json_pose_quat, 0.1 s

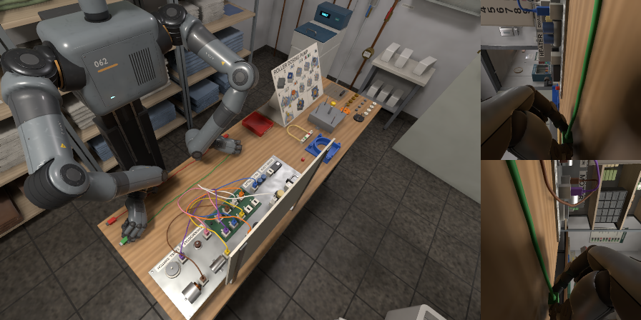R 357 -295 18, 2 -81 -59, 96 -15 24, 2, tips 16 33 123, 25 59 125, 6 44 69, -13 40 61. L 352 290 16, -1 81 -59, -96 -18 -24, 3, tips 16 -32 123, 25 -59 124, 6 -44 70, -13 -41 62. Base. Camera 791 -278 858, -36 49 -79, 75 66 8
{"right": {"position": [0.357, -0.295, 0.018], "rotation": [0.368, 0.710, 0.539, -0.265], "gripper": 0.002, "thumb": [0.016, 0.033, 0.123], "index": [0.025, 0.059, 0.125], "middle": [0.006, 0.044, 0.069], "ring": [-0.013, 0.040, 0.061]}, "left": {"position": [0.352, 0.290, 0.016], "rotation": [0.364, -0.718, 0.528, 0.271], "gripper": 0.003, "thumb": [0.016, -0.032, 0.123], "index": [0.025, -0.059, 0.124], "middle": [0.006, -0.044, 0.070], "ring": [-0.013, -0.041, 0.062]}, "base": [0.000, 0.000, 0.000]}

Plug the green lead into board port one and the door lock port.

{"right": {"position": [0.357, -0.295, 0.019], "rotation": [0.367, 0.710, 0.540, -0.265], "gripper": 0.000, "thumb": [0.019, 0.045, 0.119], "index": [0.024, 0.046, 0.120], "middle": [0.006, 0.044, 0.066], "ring": [-0.013, 0.041, 0.058]}, "left": {"position": [0.352, 0.290, 0.017], "gripper": 0.000, "thumb": [0.017, -0.038, 0.122], "index": [0.024, -0.055, 0.123], "middle": [0.006, -0.044, 0.067], "ring": [-0.013, -0.041, 0.060]}}
